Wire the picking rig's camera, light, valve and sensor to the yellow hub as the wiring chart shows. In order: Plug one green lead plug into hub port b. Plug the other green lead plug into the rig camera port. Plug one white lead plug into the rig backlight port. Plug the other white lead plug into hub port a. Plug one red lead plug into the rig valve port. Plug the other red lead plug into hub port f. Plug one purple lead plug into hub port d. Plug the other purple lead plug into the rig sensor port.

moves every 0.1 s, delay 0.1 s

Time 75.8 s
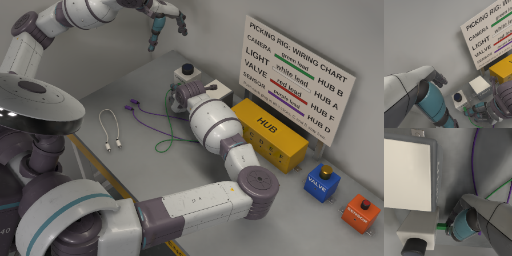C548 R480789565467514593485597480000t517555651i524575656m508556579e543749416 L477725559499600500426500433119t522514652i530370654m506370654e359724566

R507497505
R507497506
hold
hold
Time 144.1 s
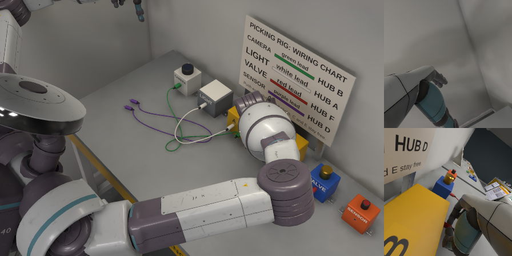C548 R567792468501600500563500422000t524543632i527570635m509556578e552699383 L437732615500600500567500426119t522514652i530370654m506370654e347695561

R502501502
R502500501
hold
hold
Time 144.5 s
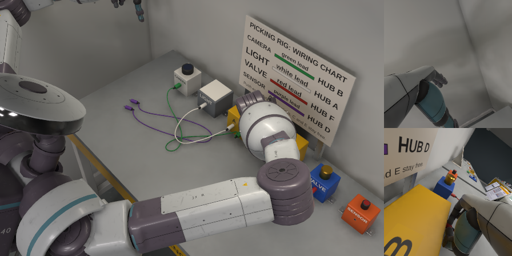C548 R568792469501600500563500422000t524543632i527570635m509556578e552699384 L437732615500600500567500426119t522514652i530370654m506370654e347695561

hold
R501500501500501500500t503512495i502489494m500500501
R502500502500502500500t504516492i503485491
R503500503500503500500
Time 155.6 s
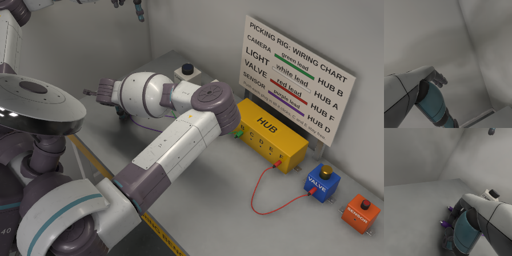C548 R437802542501600500540500592000t524543632i527571634m509554589e516707455 L437732615500600500567500426119t522514652i530370654m506370654e347695561

Rm500500496
Rm500500496
hold
Rm500500496
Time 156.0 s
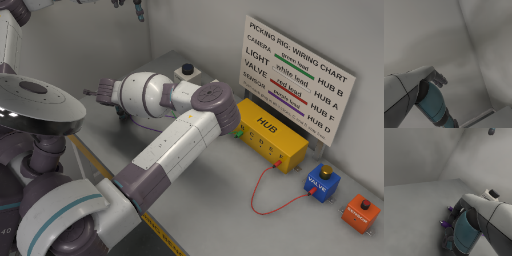C548 R437802542501600500540499592000t524543632i527571634m509554583e516707455 L437732615500600500567500426119t522514652i530370654m506370654e347695561

hold
hold
R498488498m500502499
R497476492500501500500
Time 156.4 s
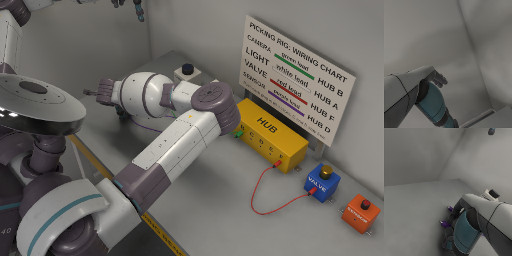C548 R437802541501600500540500592000t524543632i527571635m509554579e516707455 L437732615500600500567500426119t522514652i530370654m506370654e347695561

R497469478500505500500
R498471463499511500500
R500480449499518500500
R503490441499523500500
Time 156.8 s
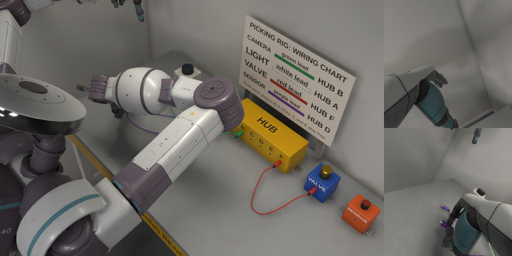C548 R436789530500600500550499587000t524543632i527571635m509556579e518700452 L437732615500600500567500426119t522514652i530370654m506370654e347695561

R509497438499526500500e504494494
R515499439499527500500e505496493
R522500442499527500500
R528500444498527499500
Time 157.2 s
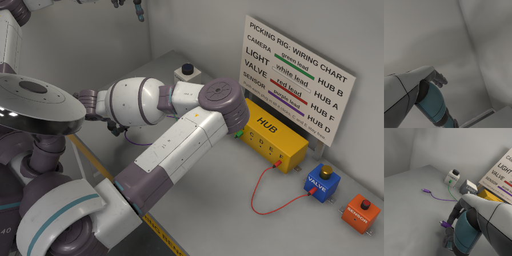C548 R440788504499600502578500562000t524543632i527571635m509556579e521697448 L437732615500600500567500426119t522514652i530370654m506370654e347695561

R534500446498528499500e510485482
R538500449498528499500e513477476
R542498453498527499500e516476469
R545499456498527499500e515470465
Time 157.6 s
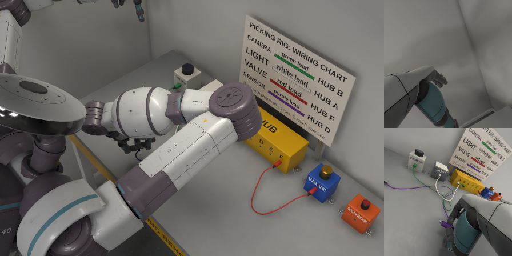C548 R453788484499600502595500531000t524543632i527571635m509556579e527693439 L437732615500600500567500426119t522514652i530370654m506370654e347695561

R550499460498528500500e510461460
R553499465499528500500e514471455
R557499473499528499500
R561500480498528499500
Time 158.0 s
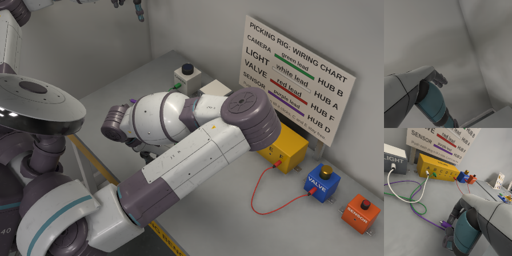C548 R477787466499600502599501487000t524543632i527571635m509556579e534681421 L437732615500600500567500426119t522514652i530370654m506370654e347695561

R564501488499527500500
R564501493499527499500e517505458
R560501498499526499500e511503468
R555501502500524499500
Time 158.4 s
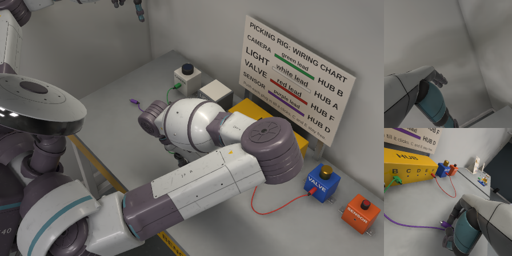C548 R503787461500600501586501449000t524543632i527571635m509556579e544683400 L437732615500600500567500426119t522514652i530370654m506370654e347695561

R548501503500521499500
R540501502500517499500
R531501502500513499500
R522500501500509499500
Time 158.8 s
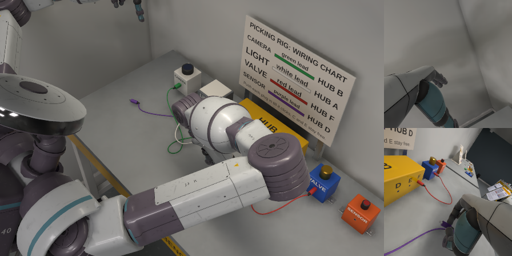C548 R522788462500600501568501427000t524543632i527571635m509556579e547686391 L437732615500600500567500426119t522514652i530370654m506370654e347695561

R512500501500505499500
hold
R500500500
hold
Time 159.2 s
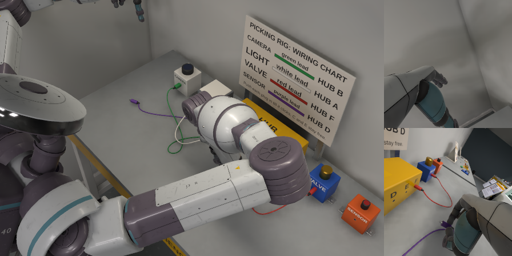C548 R527788463501600501563501422000t524543632i527571635m509556579e548688390 L437732615500600500567500426119t522514652i530370654m506370654e347695561

hold
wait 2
R508500507e498498505
R517500515e498499508
R526500523499500500500e498501512
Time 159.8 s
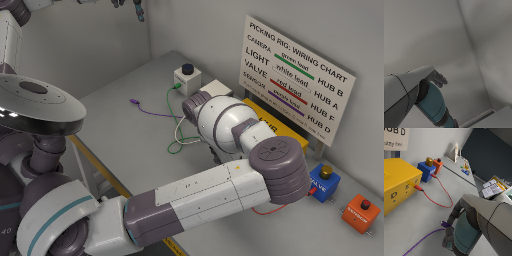C548 R528788464501600501563500423000t524543632i527571635m509556579e548687390 L437732615500600500567500426119t522514652i530370654m506370654e347695561

R531501527e498504515
R532503528500501500500e498506516
R530505527500501500500
R525509522
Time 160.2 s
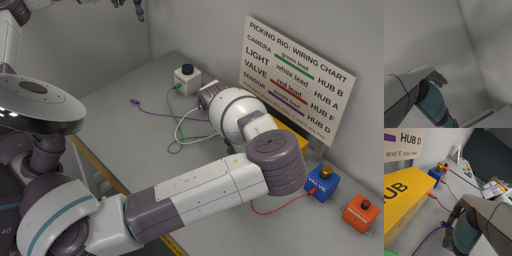C548 R540788474500600500563500422000t524543632i527571635m509556579e547689396 L437732615500600500567500426119t522514652i530370654m506370654e347695561

R520511518
R515508513
R511504509
R507501506
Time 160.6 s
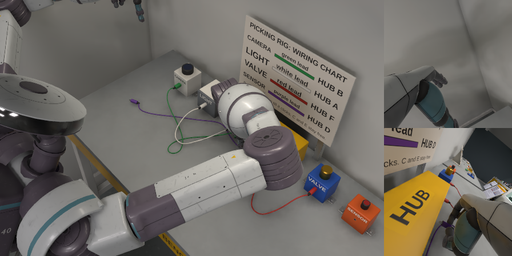C548 R549792483500600499562499422000t524543632i527571635m509556579e546693402 L437732615500600500567500426119t522514652i530370654m506370654e347695561

R505500505
R503500504
R503500503
R503500503
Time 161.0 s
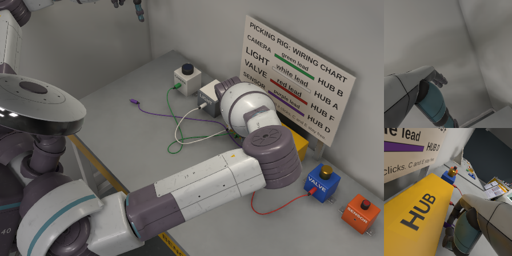C548 R552792485500600500563500422000t524543632i527571635m509556579e546693404 L437732615500600500567500426119t522514652i530370654m506370654e347695561

R502500502
R501500502
R501500501
hold
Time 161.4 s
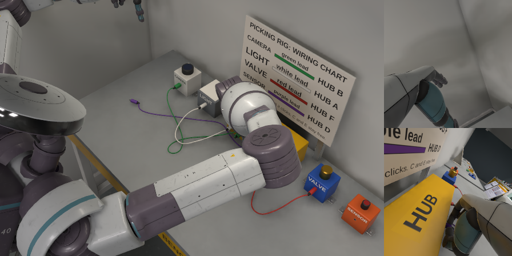C548 R552792486501600500563500422000t523543632i527571635m509556579e546694404 L437732615500600500567500426119t522514652i530370654m506370654e347695561

hold
Rt503509497i502491496
R502500502500501500500t504514494i503486493m500500501
R503500503500503500500t504516493i503485491
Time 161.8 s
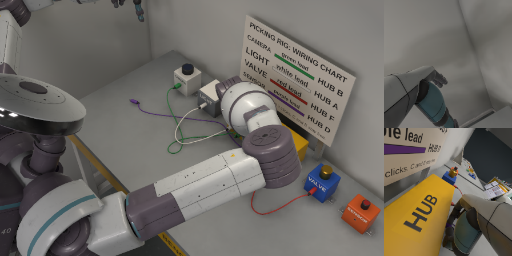C548 R553792486501600500562500422000t524544632i528571635m509556579e546694404 L437732615500600500567500426119t522514652i530370654m506370654e347695561

R503500504500504500500t504517492i503483490m500499500
R503500504500503500500m500500499
R504500504500503500500
R505501504
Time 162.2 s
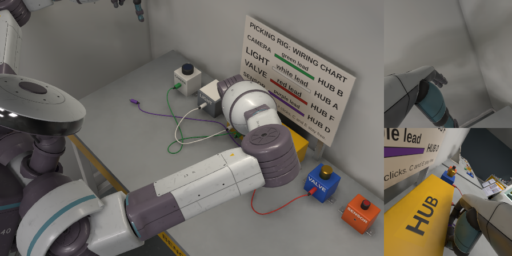C548 R553792486501600500559500419000t523545632i527571635m509556579e546694405 L437732615500600500567500426119t522514652i530370654m506370654e347695561

R505501505500501500500
R506501505
R506500506
R505501505
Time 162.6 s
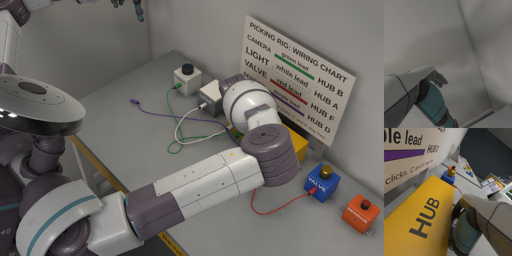C548 R554792487501600500557500418000t522545632i527571635m509556579e545695406 L437732615500600501567500426119t522514652i530370654m506370654e347695561

R506500505
R507500506
R507501507
R507501507t505516492
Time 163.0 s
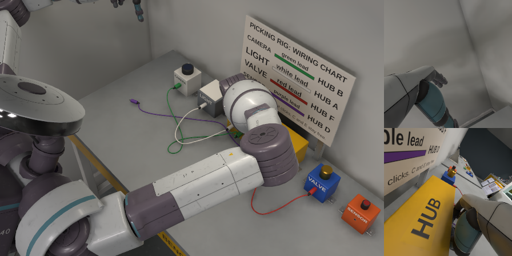C548 R555792488501600500557500418000t521545632i527571635m509556579e545695407 L436732615500600501567500426119t522514652i530370654m506370654e347695561

hold
R505501505
R504501504e498497504
hold
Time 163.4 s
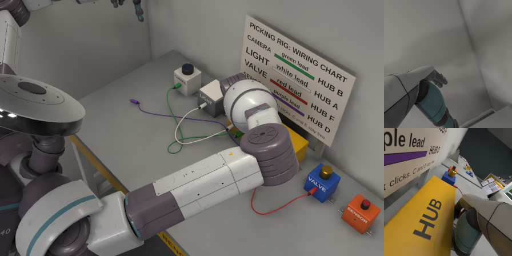C548 R555792488501600501557500418000t519545632i527571635m509556579e545695407 L437732615500600501567500426119t522514652i530370654m506370654e347695561

hold
hold
R503500503499500501500t504508497i502491496
R502500502t500501500i500499500
Rt500499500i500501500
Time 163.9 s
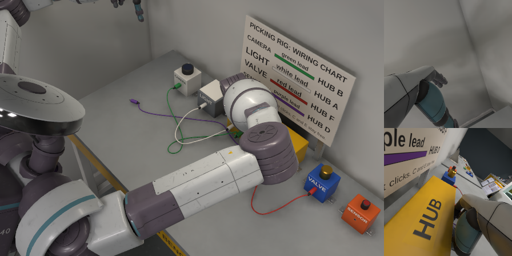C548 R555792488501600500557500418000t519545632i527571636m509556579e545694407 L437732615500600501567500426119t522514652i530370654m506370654e347695561

R501499501
R497490498t501499499i500500499
R492478494t501499499i500500499
R482467487500499500500t500495500i499505499m500500501
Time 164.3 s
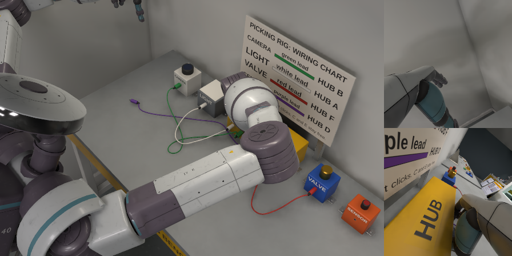C548 R555790488501600500557499418000t519544632i527573636m509556579e545693407 L437732615500600500567500426119t522514652i530370654m506370654e347695561

R471464483500496500500t502491501i499509500m500499506
R458470494500488500500t503493501i499507500m500500507e494476492
R448479511499479501500t504496501m500500507e489478509
R445487526498473501500m500500507e487484521
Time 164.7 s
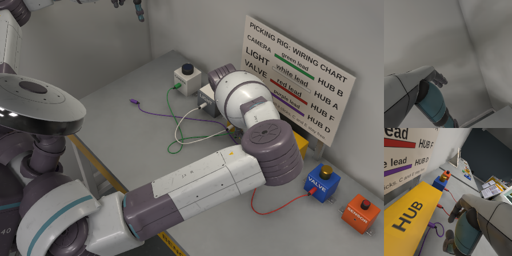C548 R543777483501600501564500423011t521537632i526580635m509555584e544684401 L437732615500600500567500426119t522514652i530370654m506370654e347695561

R447493535499469501500m500499506e486489527
R449498538500468501500m500499505e485492529
R450499539500468501500e484494530
R450500539500468500500e484496530
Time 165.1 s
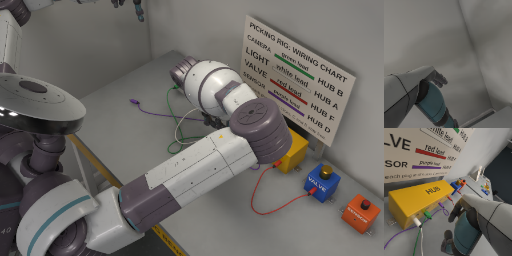C548 R523773495501600499588499452012t524535633i526581635m509555591e538678412 L437732615500600500567500426119t522514652i530370654m506370654e347695561

R450500540501468500500e484496528
R450500540501468501500
R450500540500468501500
R450501540501468501500
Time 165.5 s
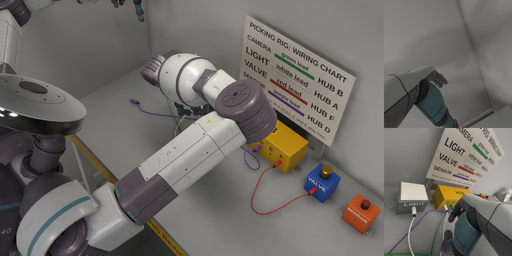C548 R501773511501600499600499498012t524535633i526581635m509554593e530677425 L437732615500600500567500426119t522514652i530370654m506370654e347695561

R450501540501468501500e485501523
R451501540501468501500
R451503540501468501500
R452509539501467501500
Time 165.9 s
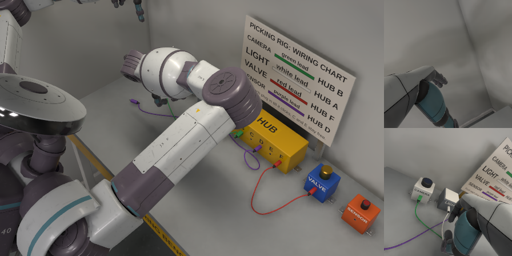C548 R480773528502600498590500544012t524535633i526581635m509554593e523677436 L437732615500600500567500426119t522514652i530370654m506370654e347695561

R453515538502468501500e488516523
R458523535502471501500
R464529530501476501500
R473531523501484501500
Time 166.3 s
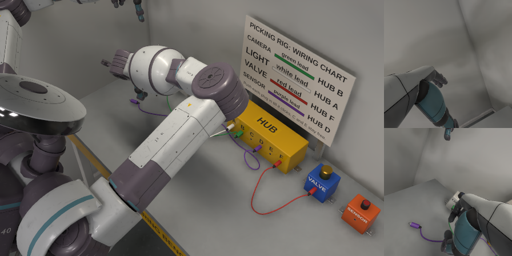C548 R459778544503600498560500580012t524535633i526581635m509554593e517684447 L437732615500600500567500426119t522514652i530370654m506370654e347695561

R481530517502491501500
R488526511e500530511
R493520507501499501500e505535507
R497512504
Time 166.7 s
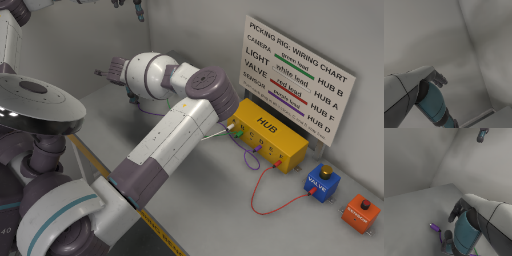C548 R447791554503600499541500591012t524535633i526581635m509554593e513695455 L437732615500600500567500426119t522514652i530370654m506370654e347695561

hold
hold
hold
hold
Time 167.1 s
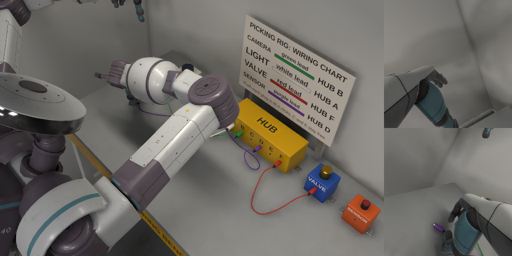C548 R446794555502600499541500591012t524535633i526581635m509554593e514701455 L437732615500600500567500426119t522514652i530370654m506370654e347694561

hold
R500501500
R499502500e503507499
R498504499500499501500e505515499
R498505499e506517498 Le500501500
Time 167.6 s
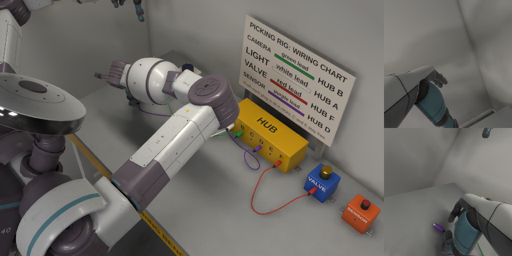C548 R446794555502600500541499591012t524535633i526581635m509554593e514702455 L437732615500600500567500426119t522514652i530370654m506370654e347695561

R498504500e505517499
R498504500501499501500e503512499
R498505500 Le500499500
R498504500
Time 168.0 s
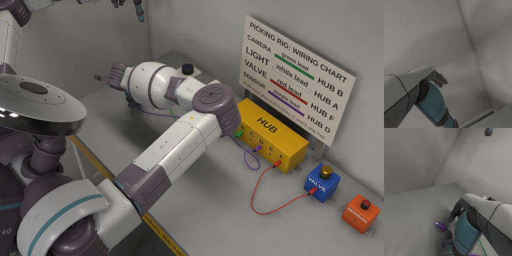C548 R445797554501600500540500592012t524535633i526581635m509554593e517708455 L437732615500600500567500426119t522514652i530370654m506370654e347695561

R497508499
R498503502
R498505500
R498505500
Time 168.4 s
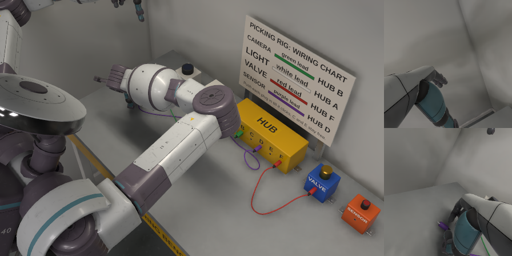C548 R444798555500600500540499592012t524535633i526581635m509554593e516710455 L437732615500600500567500426119t522514652i530370654m506370654e347695561

R499505500
R499506501
R499506501
R499505500
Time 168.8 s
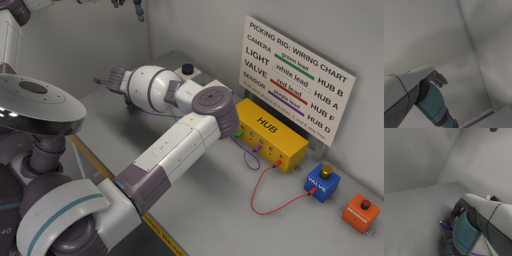C548 R443801555501600500540499592012t524535633i526581635m509554593e516712456 L437732615500600500567500426119t522514652i530370654m506370654e347695561

R500505500e501511500
R500500500e500500500
hold
hold
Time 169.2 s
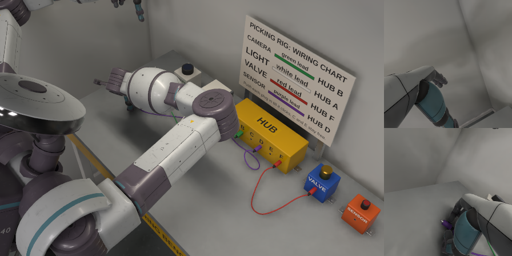C548 R443802555500600501540499592012t524535633i526581635m509554593e516713456 L437732615500600500567500426119t522514652i530370654m506370654e347694561

hold
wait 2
Rt500501500i500499500
Rt500505500i500495500
hold
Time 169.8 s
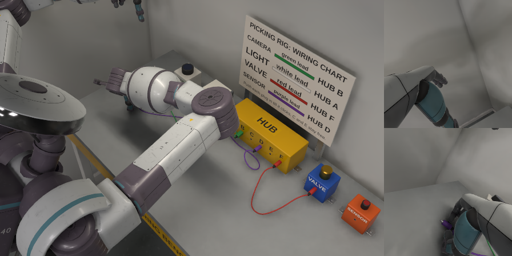C548 R443802555500600501540499592011t524536633i526581635m509554593e516712456 L437732615500600500567500426119t522514652i530370654m506370654e347695561

Ri500495500
Ri500495500
Rt500501500i500495500
Rt500502500i500495500
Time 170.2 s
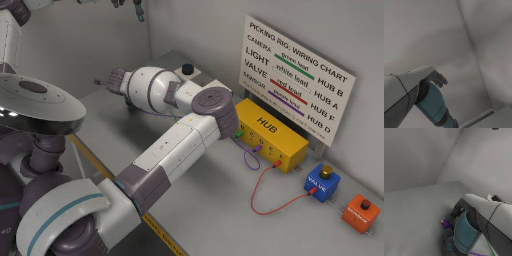C548 R443802555500600500540499592004t524540633i527574635m509554593e516712456 L437732615500600500567500426119t522514652i530370654m506370654e347695561

Rt500504500i500500501
Rt500502499i500498499m500500499
R500501499t501504497i501496497m500500496
Rt502506496i502492495
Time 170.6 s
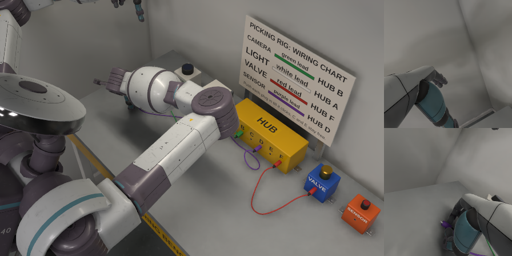C548 R443802555500600501540499592001t524542633i527572636m509554593e516712456 L437732615500600500567500426119t522514652i530370654m506370654e347695561

R500501500i501493496m500500496
Rt501507498i501493498m500500496
R500501500i501493498m500500496
Rm500500496
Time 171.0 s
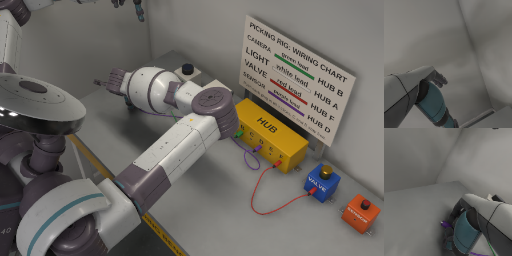C548 R443802555500600500540499592000t524542632i527570634m509554587e516713456 L437732615500600500567500426119t522514652i530370654m506370654e347695561

R500502500m500500496
hold
Rm500500496
hold
